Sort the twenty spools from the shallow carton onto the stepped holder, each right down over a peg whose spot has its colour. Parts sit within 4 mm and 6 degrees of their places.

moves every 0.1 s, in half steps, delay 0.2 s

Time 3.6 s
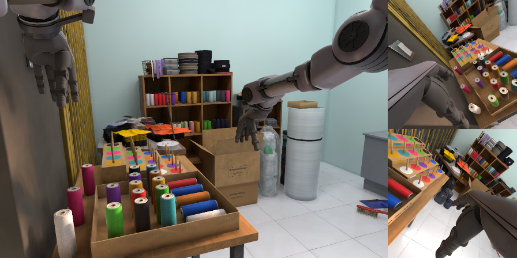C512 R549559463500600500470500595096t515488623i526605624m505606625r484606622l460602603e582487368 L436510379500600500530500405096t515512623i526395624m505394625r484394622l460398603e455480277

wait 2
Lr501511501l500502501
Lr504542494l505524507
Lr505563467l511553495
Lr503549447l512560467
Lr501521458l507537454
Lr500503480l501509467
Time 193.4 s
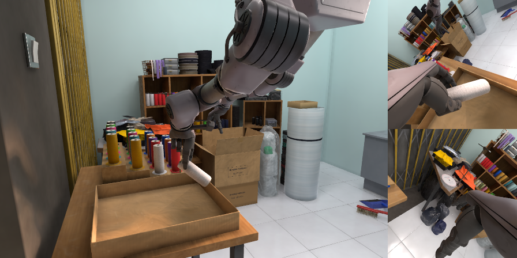C512 R530573586500600500446500584096t515488623i526605624m505606625r484606622l460602603e587501503 L495567442488599506489505401031t515476624i522431625m505430625r488457556l472460551e532486350

L497484554511520529500
L498486552512520528500
L498486552511520529500
L497486554511520529500
L497486554511520529500
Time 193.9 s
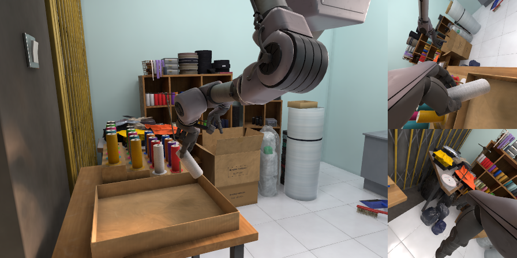C512 R530573586500600500446500584096t515488623i526605624m505606625r484606622l460602603e587501503 L493563457464591520469509405031t515476624i522431625m505430625r488457556l472460551e545496361

L496486551512520530500
L497486549512520528500
L496488551511522529500
L494488554511522529500
L494486554511520529500
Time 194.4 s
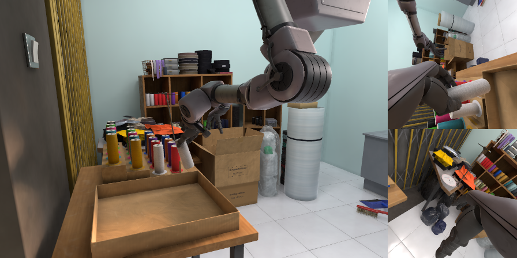C512 R530573586500600500446500584096t515488623i526605624m505606625r484606622l460602603e587501503 L492559472445575538449506414031t515476624i522431625m505430625r488457556l472460551e552502372

L493486563510518527500
L493492568509514521500
L494502550505508512500
L497514526502504504500
L499512509
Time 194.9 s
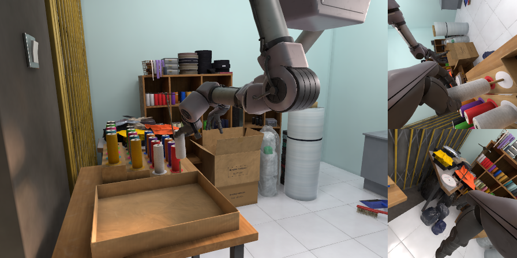C512 R530573587500600500446500584096t515488623i526605624m505606625r484606622l460602603e587501503 L489555489437557553435499424031t515476624i522431625m505430625r488457556l472460551e554508385

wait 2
L500500500
hold
L500510500499500502500
L500526500501500503500
L499542502502500504500
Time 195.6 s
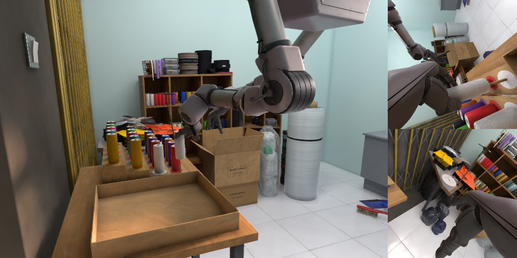C512 R530573586500600500446500584096t515488623i526605624m505606625r484606622l460602603e587501503 L489557491437556554435499424031t515476624i522431625m505430625r488457556l472460551e553510388

L497556501
L498558499
L501554498
L501546498
L500532500
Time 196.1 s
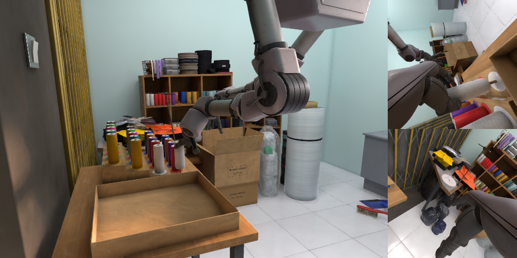C512 R530573586500600500446500584096t515488623i526605624m505606625r484606622l460602603e587501503 L489569491436554554435498424031t515476624i522431625m505430625r488457556l472460551e550511389

L500516500
L500508500
hold
hold
L500500500t500488497i500506498m500506498
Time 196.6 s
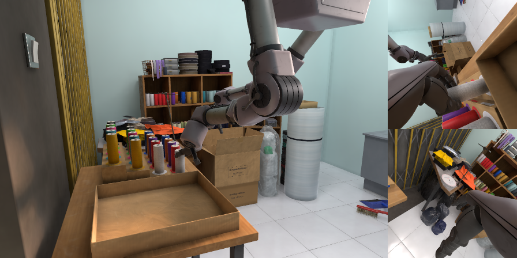C512 R530573586500600500446500584096t515488623i526605624m505606625r484606622l460602603e587501503 L489577491436554554435498424031t515476624i522431625m505430625r488457556l472460551e548512391

Lt500501500i500501500m500501500
L500498500i500499500m500499500
hold
L500498500t500499500i500499500m500499500
L500494500t500501500i500499500m500499500
L500484500t500505500i501495500m500495500
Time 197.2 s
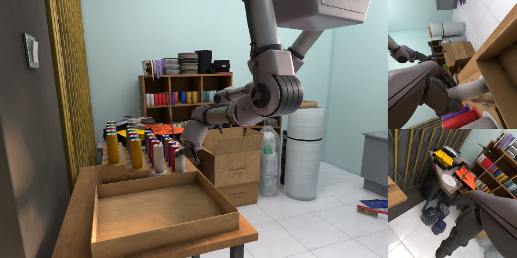C512 R530573586500600500446500584096t515488623i526605624m505606625r484606622l460602603e587501503 L489576491436554554435498424035t515479624i523429625m505428625r488457556l472460551e548512391

L503474499t500509500i501492500m500492500r500502505l500501504
L510466490t500510500i501490500m500490500r500503506
L520460477t500509500i501490500m500490500r500503507l500501504
L541468457t500509500i501489500m500489500r500501505l500501504
L561478438t500508500i501491500r500500504l500501504
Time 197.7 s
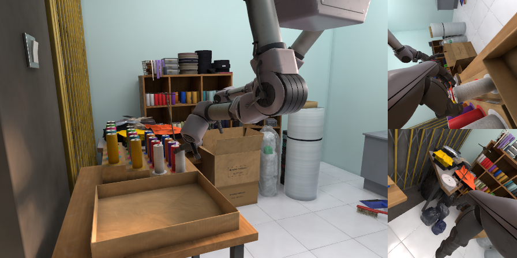C512 R530573587500600500446500584096t515488623i526605624m505606625r484606622l460602603e587501503 L490570490436554554435498424054t515488624i524420625m505418626r489460561l472461554e553510387

L570486427l500501504
L566490430i500498500
L549494447
L531496467
L515498486
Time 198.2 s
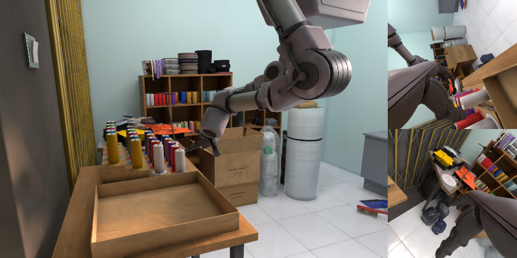C512 R530573586500600500446500584096t515488623i526605624m505606625r484606622l460602603e587501503 L506565474436554554435498424073t515497625i524409626m505409626r489460566l473462559e566500375

L505500496
hold
L500500500
hold
hold
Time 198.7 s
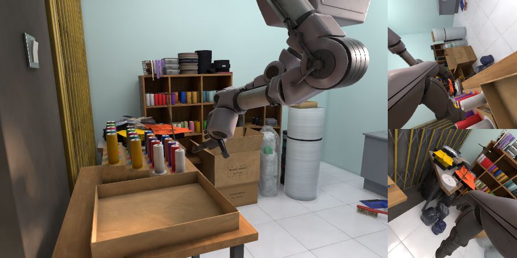C512 R530573586500600500446500584096t515488623i526605624m505606625r484606622l460602603e587501503 L510564470436554554435498424073t515497624i525409626m505409626r489460566l473462560e569496372

hold
L502500501
hold
hold
hold
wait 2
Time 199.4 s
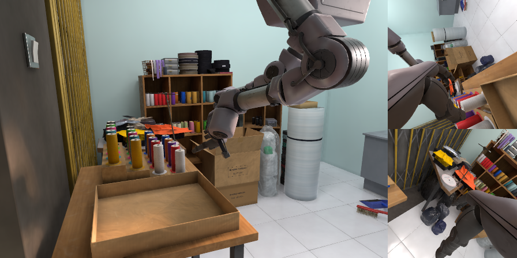C512 R530573586500600500446500584096t515488623i526605624m505606625r484606622l460602603e587501503 L510564470436554554435498424073t515497624i525409626m505409626r489460566l473462560e569496372

hold
hold
hold
hold
hold
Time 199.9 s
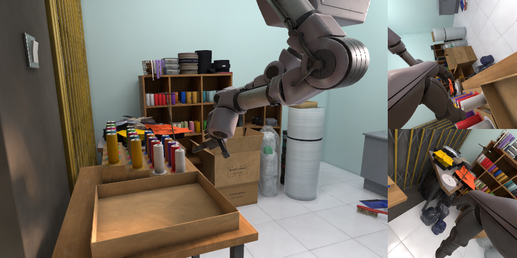C512 R530573586500600500446500584096t515488623i526605624m505606625r484606622l460602603e587501503 L510564470436554554435498424073t515497624i525409626m505409626r489460566l473462560e569496372

done
